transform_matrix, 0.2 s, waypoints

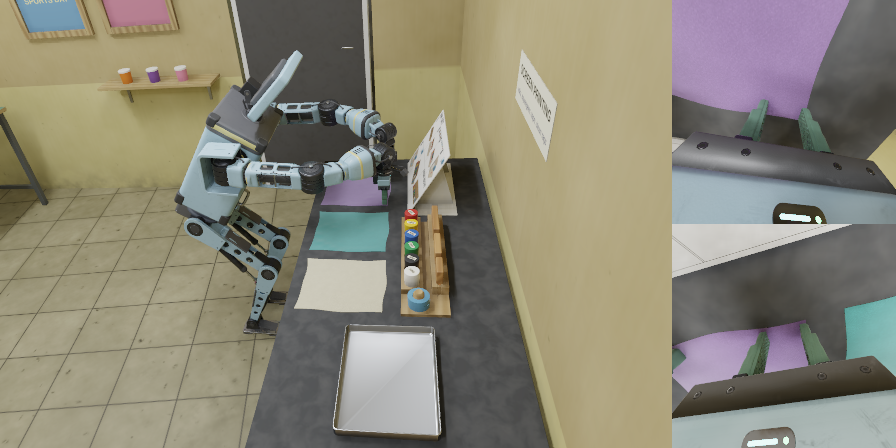R 669 -105 16, 0 0 -100, 0 -100 0, 44. L 673 82 16, 0 0 -100, 0 100 0, 44. Base. Camera 759 -1808 1112, -14 80 -58, 99 12 -9
right matrix: 1.000 -0.005 -0.003 0.669 -0.005 -1.000 0.000 -0.105 -0.003 0.000 -1.000 0.016; gripper: 0.044
left matrix: -1.000 -0.002 0.002 0.673 -0.002 1.000 0.002 0.082 -0.002 0.002 -1.000 0.016; gripper: 0.044
base: 0.000 0.000 0.000

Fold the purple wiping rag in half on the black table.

right matrix: 1.000 -0.005 -0.002 0.669 -0.005 -1.000 0.000 -0.105 -0.002 0.000 -1.000 0.012
left matrix: -1.000 -0.001 0.002 0.673 -0.001 1.000 0.002 0.082 -0.002 0.002 -1.000 0.013
